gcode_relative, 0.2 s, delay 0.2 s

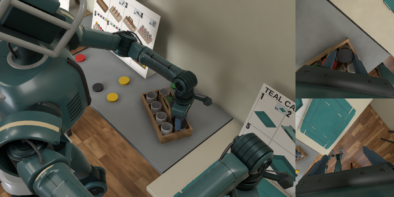R 500 -344 343, 0 0 -100, 0 -100 0, 110. L 470 144 61, 0 0 -100, -50 -86 0, 51. Base. Camera 269 -727 1124, 6 68 -73, 100 -8 1

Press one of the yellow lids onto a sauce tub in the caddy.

T2 G91 G1 X-0.1 Y0.1 Z14.6
